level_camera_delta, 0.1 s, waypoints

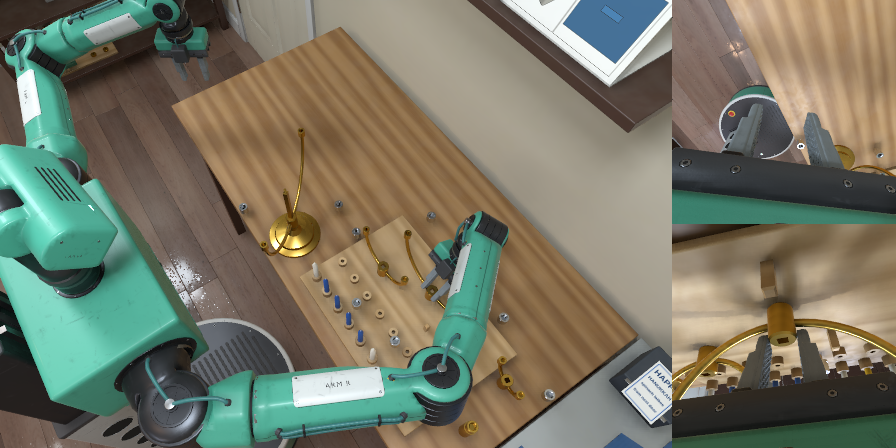R 191 1091 411, -45 85 -29, 54 0 -84, 27. L -371 862 889, 0 100 0, 100 0 -2, 44. Base. Camera 1146, -3 88 48, 100 3 0

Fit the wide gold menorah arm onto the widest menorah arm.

R500490500501500499491 L500500500500501499500 B500500500
